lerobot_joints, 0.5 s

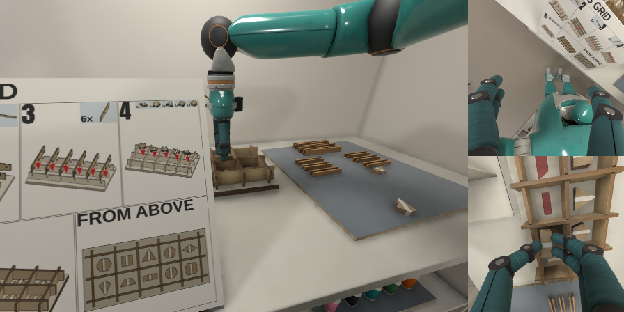R joints 63 74 -52 105 83 -87 83, 453 -318 97, 0 0 -100, 78 -63 0, 13, tips 0 -15 146, 12 15 147, -12 15 146. L joints 120 65 -53 107 -53 115 -8, 338 154 454, 0 0 -100, 0 -100 0, 126, tips 0 75 145, 12 -74 147, -12 -74 147. Torso joints 464. Base. Head -46 25. Camera 171 -66 264, 63 -65 -42, -72 -70 0
{"right_j1.pos": 63.1, "right_j2.pos": 73.7, "right_j3.pos": -51.7, "right_j4.pos": 105.3, "right_j5.pos": 83.1, "right_j6.pos": -87.2, "right_j7.pos": 83.5, "right_grip.pos": 10, "right_thumb_x.pos": 0.0, "right_thumb_y.pos": -14.6, "right_thumb_z.pos": 145.6, "right_index_x.pos": 11.5, "right_index_y.pos": 15.2, "right_index_z.pos": 146.7, "right_middle_x.pos": -11.5, "right_middle_y.pos": 15.1, "right_middle_z.pos": 146.4, "left_j1.pos": 119.9, "left_j2.pos": 65.4, "left_j3.pos": -52.8, "left_j4.pos": 107.2, "left_j5.pos": -53.4, "left_j6.pos": 115.0, "left_j7.pos": -8.4, "left_grip.pos": 100, "left_thumb_x.pos": 0.0, "left_thumb_y.pos": 75.1, "left_thumb_z.pos": 145.4, "left_index_x.pos": 11.5, "left_index_y.pos": -74.1, "left_index_z.pos": 146.5, "left_middle_x.pos": -11.5, "left_middle_y.pos": -74.1, "left_middle_z.pos": 146.5, "t1.pos": 463.9, "forward.pos": 0.0, "left.pos": 0.0, "turn_left.pos": 0.0, "pan.pos": -45.8, "tilt.pos": 25.1}

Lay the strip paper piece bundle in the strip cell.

{"right_j1.pos": 67.8, "right_j2.pos": 63.5, "right_j3.pos": -54.3, "right_j4.pos": 96.7, "right_j5.pos": 79.3, "right_j6.pos": -88.9, "right_j7.pos": 79.0, "right_grip.pos": 0, "right_thumb_x.pos": 0.0, "right_thumb_y.pos": -11.2, "right_thumb_z.pos": 144.3, "right_index_x.pos": 11.5, "right_index_y.pos": 12.2, "right_index_z.pos": 145.7, "right_middle_x.pos": -11.5, "right_middle_y.pos": 12.2, "right_middle_z.pos": 145.6, "left_j1.pos": 119.9, "left_j2.pos": 65.4, "left_j3.pos": -52.8, "left_j4.pos": 107.2, "left_j5.pos": -53.4, "left_j6.pos": 114.9, "left_j7.pos": -8.4, "left_grip.pos": 100, "left_thumb_x.pos": 0.0, "left_thumb_y.pos": 75.1, "left_thumb_z.pos": 145.4, "left_index_x.pos": 11.5, "left_index_y.pos": -74.1, "left_index_z.pos": 146.5, "left_middle_x.pos": -11.5, "left_middle_y.pos": -74.1, "left_middle_z.pos": 146.5, "t1.pos": 463.9, "forward.pos": 0.0, "left.pos": 0.0, "turn_left.pos": 0.0, "pan.pos": -45.7, "tilt.pos": 25.0}
